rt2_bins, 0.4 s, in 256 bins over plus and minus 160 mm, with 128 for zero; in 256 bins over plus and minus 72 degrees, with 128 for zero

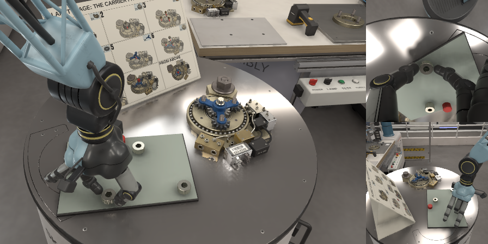R 417 279 38, 1 0 -100, -87 50 0, 31, tips 0 -29 175, 30 122 159, 0 25 177, -30 124 158. Base. Camera 508 -99 584, 10 73 -67, 99 -8 7

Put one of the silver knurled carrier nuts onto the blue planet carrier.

0 128 128 127 128 128 128 194 128 127 128 128 129 127 128 130 129 128 128 128 128 128 128
